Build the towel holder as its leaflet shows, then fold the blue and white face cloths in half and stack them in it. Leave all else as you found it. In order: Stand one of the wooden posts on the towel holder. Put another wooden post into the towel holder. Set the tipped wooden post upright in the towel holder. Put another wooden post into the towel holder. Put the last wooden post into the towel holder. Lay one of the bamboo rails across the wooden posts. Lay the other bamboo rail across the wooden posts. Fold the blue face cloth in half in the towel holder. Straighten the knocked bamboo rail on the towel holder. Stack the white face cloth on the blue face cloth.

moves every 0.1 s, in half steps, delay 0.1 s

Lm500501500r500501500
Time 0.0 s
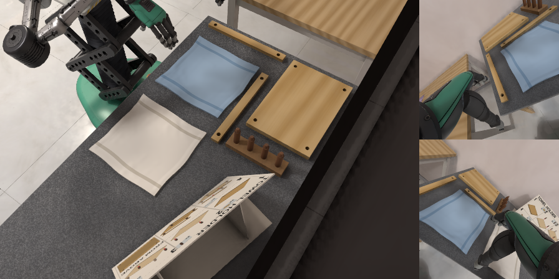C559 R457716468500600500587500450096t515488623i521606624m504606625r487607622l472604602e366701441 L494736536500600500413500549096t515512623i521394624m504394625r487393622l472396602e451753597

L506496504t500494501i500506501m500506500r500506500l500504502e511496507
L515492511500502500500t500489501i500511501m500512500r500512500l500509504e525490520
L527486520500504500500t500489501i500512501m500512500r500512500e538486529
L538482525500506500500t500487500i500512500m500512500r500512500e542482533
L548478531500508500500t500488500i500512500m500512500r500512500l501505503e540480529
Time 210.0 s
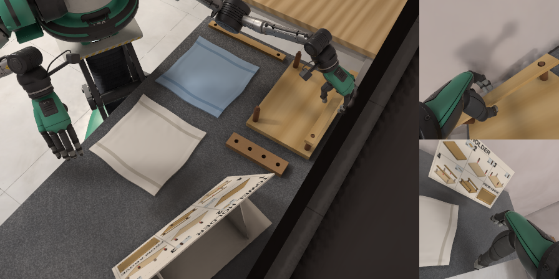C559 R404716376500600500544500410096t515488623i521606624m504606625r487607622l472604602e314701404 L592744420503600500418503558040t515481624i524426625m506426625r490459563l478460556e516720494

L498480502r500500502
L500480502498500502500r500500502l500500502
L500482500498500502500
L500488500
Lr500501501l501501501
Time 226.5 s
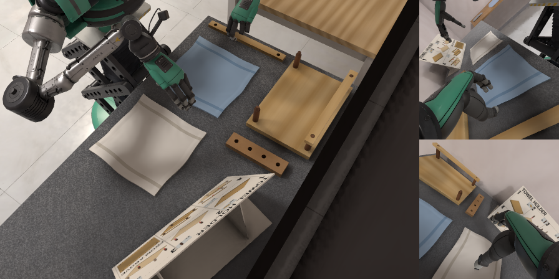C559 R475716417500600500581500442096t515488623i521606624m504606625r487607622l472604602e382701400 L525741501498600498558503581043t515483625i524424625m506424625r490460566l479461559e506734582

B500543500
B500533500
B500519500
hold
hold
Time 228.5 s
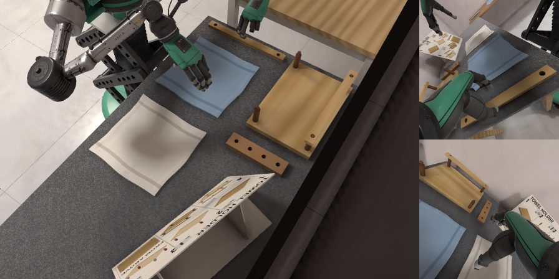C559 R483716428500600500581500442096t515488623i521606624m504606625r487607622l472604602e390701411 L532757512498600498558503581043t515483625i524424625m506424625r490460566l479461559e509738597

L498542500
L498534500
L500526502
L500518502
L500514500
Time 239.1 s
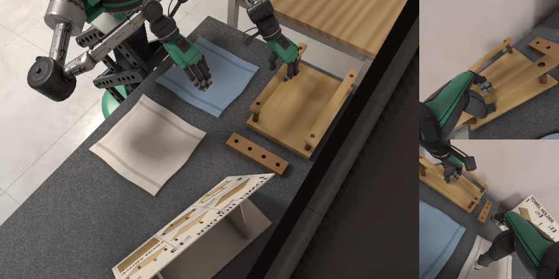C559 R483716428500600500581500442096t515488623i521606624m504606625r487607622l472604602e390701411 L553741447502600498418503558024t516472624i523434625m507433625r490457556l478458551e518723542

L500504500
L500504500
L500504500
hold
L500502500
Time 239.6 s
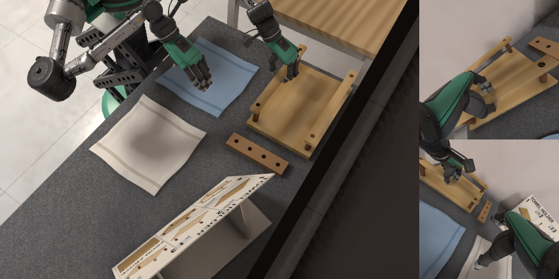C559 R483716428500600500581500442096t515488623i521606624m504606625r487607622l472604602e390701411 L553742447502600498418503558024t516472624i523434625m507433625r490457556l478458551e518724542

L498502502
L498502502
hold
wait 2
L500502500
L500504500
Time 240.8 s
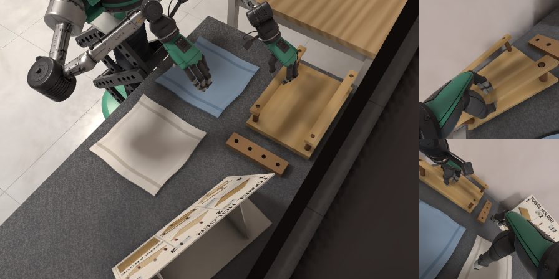C559 R483716428500600500581500442096t515488623i521606624m504606625r487607622l472604602e390701411 L553744448502600498418503558024t516472624i523434625m507433625r490457556l478458551e517725543

L500504500
hold
L500502500t502489497m499505499
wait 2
Lt501495499i500503499m500502499
Lt499500500i500501500m501500500
Lt500501500i500499500m501499500
Lt500502500i500498500m500498500
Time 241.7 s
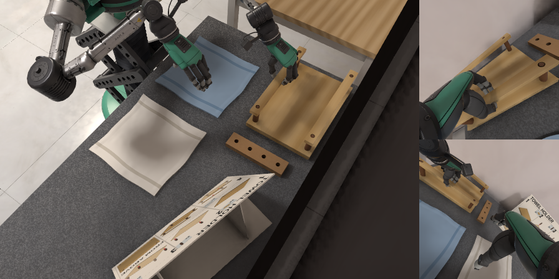C559 R483716428500600500581500442096t515488623i521606624m504606625r487607622l472604602e390701411 L553745448502600498418503558025t516473624i524433625m507433625r490457556l478458551e517725543

Lt500502500i500497500m500497500
Lt500503500i500497500m500497500
Lt500506500i500494500m500495500r500502504l500501503
hold
Lm500497500r500502507l501502506
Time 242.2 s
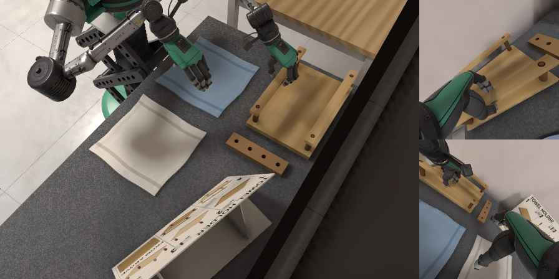C559 R483716428500600500581500442096t515488623i521606624m504606625r487607622l472604602e390701411 L553745448502600498418503558035t515478624i524428625m507428625r490458558l478459552e517725543

Lm500498500r500500504
Rr500499500 Lr500500504l500500503
Ri501500500m501500500r500480501l501492504 Ll500500502
Ri502500500m502500500r501448487l503463506 Lr500500502l500500502
Rr502437457l507439486 Ll501501502
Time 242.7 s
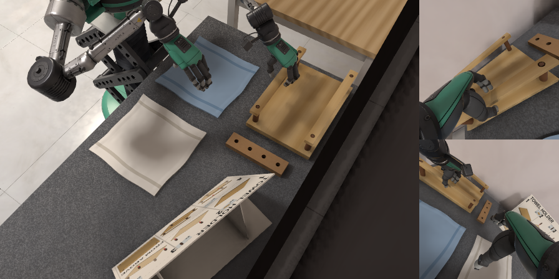C559 R483716428500600500581500442096t515488623i522605624m504606625r487595623l472600605e390701411 L553745448502600498418503558040t515481624i524426625m507425625r490459564l478460558e517725543

Ri502500500r502456447l507444457 Lr500501501l500500501
Rr502484459l505472452 Lr500501501l500500501
Rr501498486l501496470
Rr500500498l500501493 Lr500500501
R502500500t500502501i500494501m500497500r500500497l500500498 L500498502
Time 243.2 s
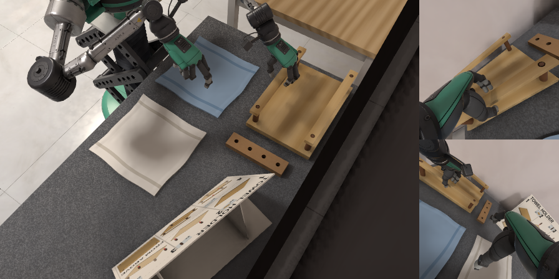C559 R483716428500600500581500442096t515488623i524605624m506606625r490540569l479539562e390701411 L553745448502600498418503558040t515481624i524426625m507425625r490460565l478461559e517725543

R508502497t500508501i500489501m500492500 L500492500
R516504495t500511501i500486501m500488500 L500484500
R526508494t500512501i500488500m500488500 L500480500
R534512492t500512500i500489500m500488500 L500478500
R541516491t500512500i500489500m500488500 L500478500502500500500
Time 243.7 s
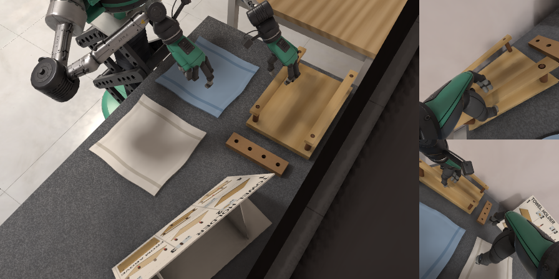C559 R487718427500600500581500442076t515500624i524589626m506593625r490540566l479539560e395703411 L553742448502600498418503558040t515481624i524426625m507425625r490459566l478461560e518724542

R543516491498500498500t500512500i500489500m500488500 L498480500
R530510494t500512500i500489500m501488500 L498488500
Rt500511500i500488500m501488500
Rt500510500i500487500m500488500
Rt500510500i500487500m500488500
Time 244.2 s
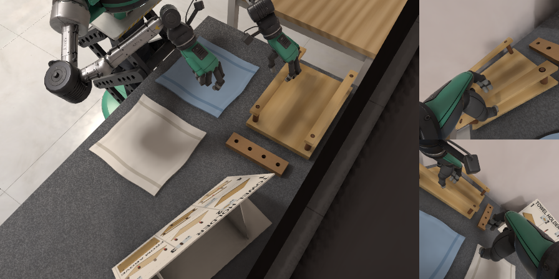C559 R494720426500600499581499442041t515518624i524572626m507575625r490540566l479539560e400705411 L553739448502600499418503558040t515481624i524426625m507425625r490459566l478461560e518722541

Rt500510500i500487500m500488500
Rt500510500i500493500m500488500
Rt500511500i500495500m500494500
Rt500510500m500495500
Rt501510497i499493498m500494498r500500499l500501499
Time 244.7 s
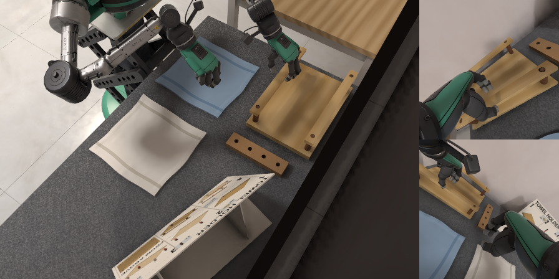C559 R494720426501600499581499442011t515532625i524558626m506559626r490540566l479539560e400705411 L553739448502600499418503558040t515481624i524426625m507425625r490459566l478461560e518722541

Rt500501500i500499500m500498500r500501500
R510504497t499500500 L502500506t500495500i500506500m500505500
R530512494l501500500 L509500513t500489500i500511500m500511500
R548518493500500498500i500501500 L515500521t500489500i500512500m500512500
R553520490t500501500 L520500527t499490500i500512500m500512500
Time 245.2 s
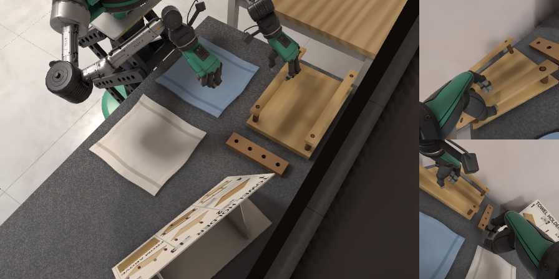C559 R498722425501600499581499442005t515537624i524556626m506556625r490541566l479540559e404706412 L554739449502600499418503558027t515474624i524433626m507432625r490459566l478461560e519723543

R553520490 L522498531t499491500i500506500m500505500
R551520490 L525498536t500498500i500506500m500505500
R551520490498500498500 L527498540t500497500m500504500
R551520490 L529500544i500502500m500501500
R553520488 L531500544t501494499i499503499m499502499r500500499l501500499e515500539
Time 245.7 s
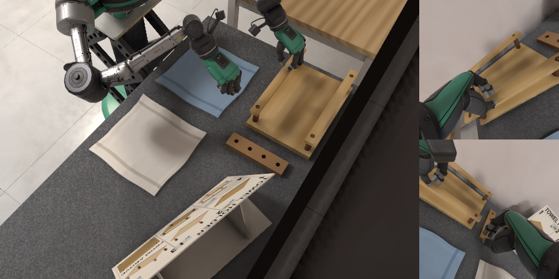C559 R511727422501600499581498442004t515537624i524556626m506557625r490541566l479539559e413708414 L560739457502600498418503558009t515466624i524443626m507442625r490459566l478461560e520724549

R553518488498500496500 L531500544t500498500i500500499m500501500r500501500l501500500
R551518490 L531498544t500497499i500502499m500503499
R549518491 L531500542t500501501i501499501m500500501r500500501
R543520491e531498512 L529500538t500498499i500501500m500501499r500499500
R537524491 L524498532t501493498i499503499m499502499r500499498l500500498
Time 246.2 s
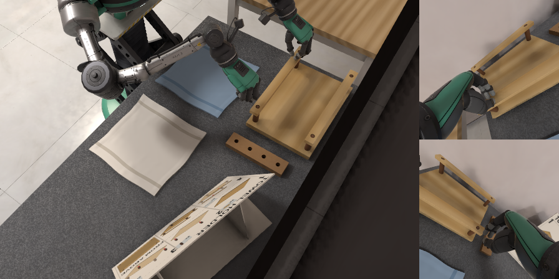C559 R526733420502600498581497442004t515537624i524556626m506557626r490541566l479539559e425710418 L569739470502600499418503558003t515462624i524444625m506444625r490460566l479461560e523725560

R530524494 L518498527t500501500i500499500m500499500r499500500l500501500
R522524496 L516500523m500499501
R516518497 L511502517t499504502r500500501l500500501
R512514497 L509504511
R508508497 L504504506
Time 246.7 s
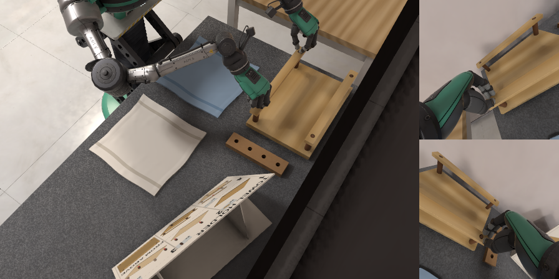C559 R532738418503600498581497442004t515537624i524556626m506557626r490541566l479539559e429711421 L573739476502600499418503558004t515463624i524444625m506444625r490460566l479461560e524725564

hold
R500500500
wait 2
R500504502 L500502500
R500508502 L500506500
R500510502 L500510500
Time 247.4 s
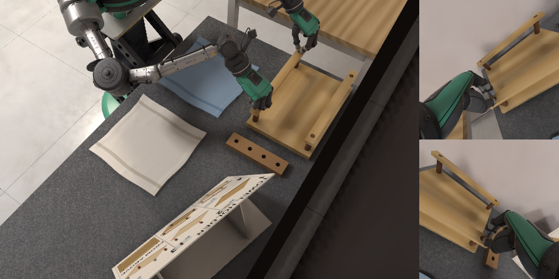C559 R533740418503600498581496442004t515537624i524556626m506557626r490541566l479539559e429711421 L573740476502600499418503558004t515463625i524444625m506444625r490460566l479461560e524725564

R500510502 L500510500
R500510502 L500510500
R500510500 L500510500
R500512500 L500514500
R500518498 L500518500
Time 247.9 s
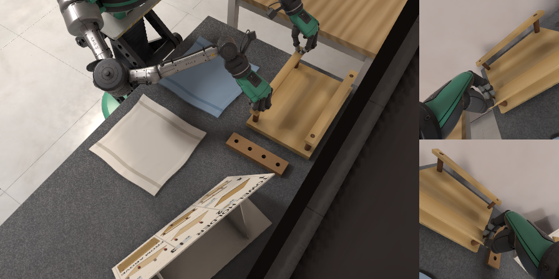C559 R533742419503600498581496442004t515538624i524556626m506557626r490541566l479539559e429712421 L573741476503600498418503558003t515462625i524444625m506444625r490460566l479461560e523726565

R502522498t500499501 L500522498t500501500
R502524498t501498501 L502526498
R502526498 L504528498t501503500
R504528498 L504528498t501504500
Rt501496501 Lt501504501
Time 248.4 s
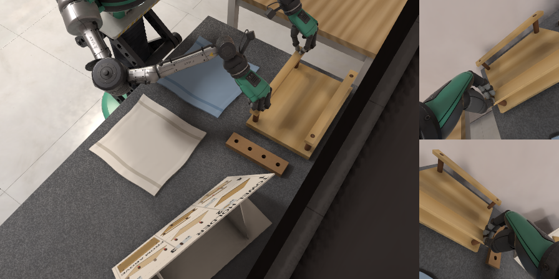C559 R533742419504600498581495442002t515540624i524556626m506557625r490541566l479539559e428712421 L573742476503600498419504558002t514460624i524443625m506444625r490460566l479461560e523726565

Rt501495502 Lt502504501
Lt501500501i500501500m500501500
Rt502494502 Lt502495499i499504499m500503499r500500498l500500498
L504528498t502490497i499506498m500506497r500500497
R504532496t502493501 L506532498m500504498l501500497
R506536496t502492502 L508534497t502494498i499503499r500500497
R504538496 L506536498t501498500m499500500r500500497l501499497
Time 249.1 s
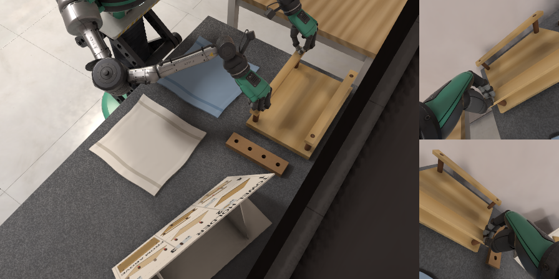C559 R533742419504600498581495442002t514539624i524556626m506556625r490541566l479539559e429712421 L573742476503600497419504558000t515457622i523447624m506448623r490460563l479461557e523726565

R504538498t502492502 Lt501499500
R504530498 L508528499504500502500t501500500i500500501r500500497l500500498
R506522498t502491502 L508518497r500500497l500500498
R506510498t502491503 L506510500t501501500i500499500m501500500r500499498
R502500500t502491503 L504500500l500499499
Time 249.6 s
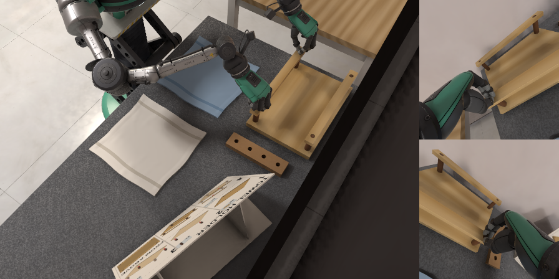C559 R533742419504600498581496442003t515538624i524556626m506556625r490541566l479539559e429712421 L573742476503600497419504558000t514458622i523449624m505447624r491460559l479460554e523726565

R500490500 L502488502t501501501m501499501r499498500
R498480500t502495501 L500480502t501498500r499499500
R498474500t500501500 L498476502t500504502i501496501m500497501r500502504l501502504
R498476500t499506499 L498478502i501497501r500503505
R500488500t498507498 L500486500
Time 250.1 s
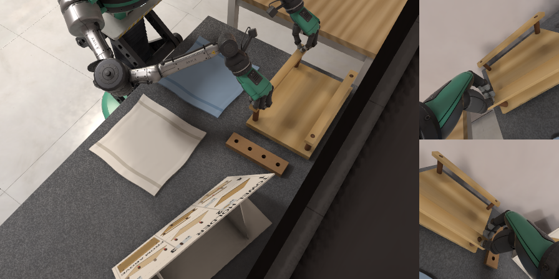C559 R533738418503600498581496442011t517531626i524556626m506556625r490541566l479539559e429711421 L574738476503600498419503558000t515459623i523445625m506445625r490460561l479461555e524724564

Lr500500502l500500502
Lr500500502l500500502
hold
Lr500500502
Lr500499501l500499501
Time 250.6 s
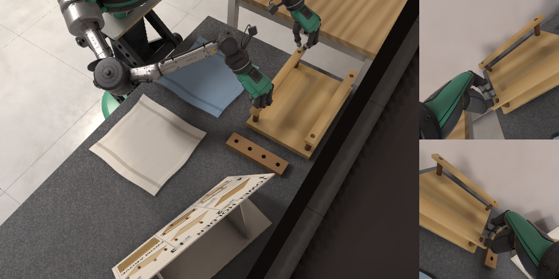C559 R533737418503600498581496442004t515537624i524556626m506556625r490541566l479539559e429710421 L574737476503600499419503558003t515462624i524444625m506444625r490461565l479462559e524724564

R500500500 Lr500499501
R498500502t500497500i500503500m500503500 L496502500t500504500i500497500m500497500
R486498507t500491500i500509500m500509500 L484500505t500509500i500491500m500491500
R471498514t500486500i500514500m500514500e477498488 L469496510t500514500i500486500m500486500
R457498523t500483500i500517500m500517500 L453494515500502500500t500517500i500483500m500483500
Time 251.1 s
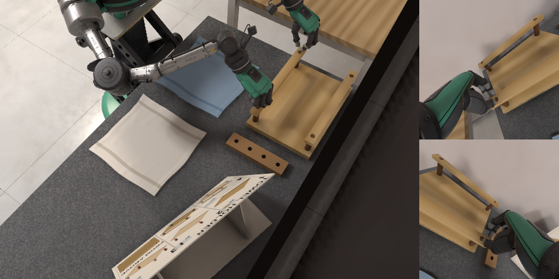C559 R532737419503600498581496442014t515532624i524561625m506562625r490541566l479539559e427710420 L572737477503600499419503558014t515467624i524439625m506439625r490460566l479461559e524725565

R448498528500502500500t500486500i500514500m500513500 L441496518t500514500i500486500m500486500
R440504530m500508500 L431504519i500492500
R434510531 L425512519e490518529
R432516533 L423516521
R432518535 L425518523
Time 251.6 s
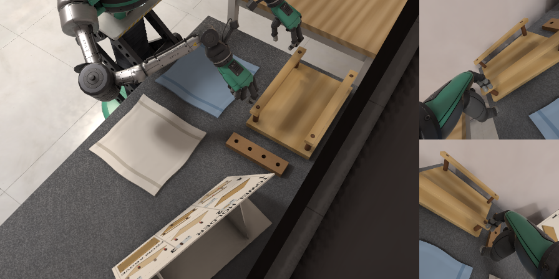C559 R517738426504600497581496441046t515516624i524578625m507578626r490541566l479539559e415713416 L555738481503600498419504559046t514483624i524423625m506422625r490460566l479461559e521730572

R432520535 L425520523
R432520535 L424520525
R432520537e445498494 L423518523
R432522537e447494494 L425518521
R430522537 L425520521
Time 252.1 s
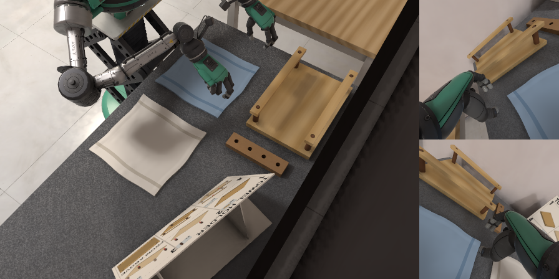C559 R499743436504600497581495441047t515516624i524578625m507578626r490541566l479539559e400714414 L535742487503600498419504559046t514484624i524423625m506422625r490460566l479461559e517736578

R430524537 L425522521
R432522535 L425522523
R436526532 L427526523
R450538526 L441540518
R465550518 L461552513
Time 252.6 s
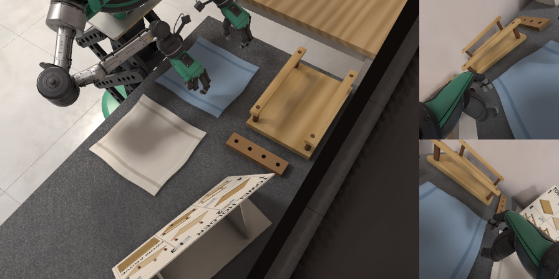C559 R482749444504600498581496441047t515516624i524578625m507578626r490541566l479539559e387713415 L516749492503600498419504559046t514484624i524423625m506422625r490460566l479461559e511741583

R481552511 L478554508e486506529
R488546507 L488546505
R492534505 L494534504
R494522502 L494524502
L498512500
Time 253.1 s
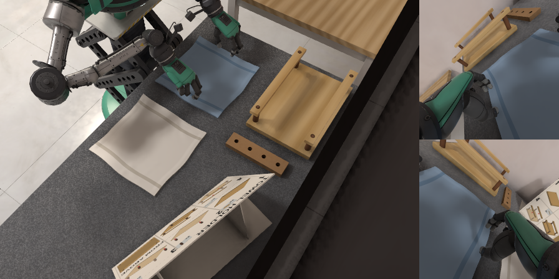C559 R477760447503600498581496441047t515516624i524578625m507578626r490541566l479539559e383715416 L511760494503600499419503559046t514484624i524423625m506422625r490460566l479461559e508742588

R500504500
R500500500
hold
hold
hold
R500506500 L502504500
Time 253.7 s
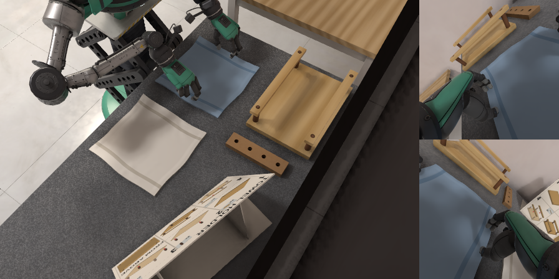C559 R477761447503600498581496441047t515516624i524578625m507578626r490541566l479539559e383715416 L511761494503600499419503559046t514484624i524423625m506422625r490460566l479461559e508742588

R502512500 L502510500
R502514500 L502514500
R500510500 L500514500
R500510500 L500510500
R500508500 L500508500
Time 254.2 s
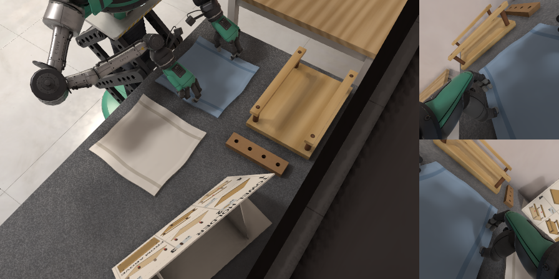C559 R477764447503600498581496441047t515516624i524578625m507578626r490541566l479539559e383716417 L512764494503600499419503559046t514484624i524423625m506422625r490460566l479461559e507743590

R500506502 L502506500
R500504502 L502504500
hold
Lt501500500
hold
L500502500
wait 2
Rt501506500i500495500m500495500 Lt500495500i500505500m500504500
hold
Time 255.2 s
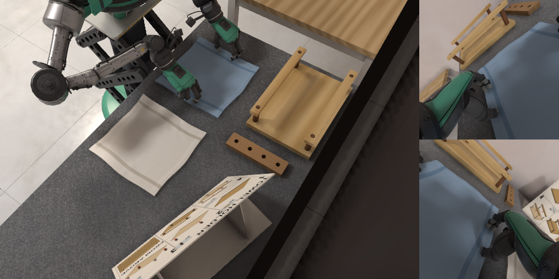C559 R477765447503600498581496441047t514516624i524578625m506578626r490541566l479539559e383716417 L512765494503600499419503559047t515484624i524423625m506422625r490460566l479461559e507743590

Ri500495500m500494500 Lm500504500
Rt500505500i500494500m500494500 Lt500495500i500505500m500504500
Rt500505500m500494500 Lm500504500
Ri500494500m500494500 Lt501495500i500505500m500504500
Rt500505500i500494500m500494500 Lt501494500i500505500m500504500
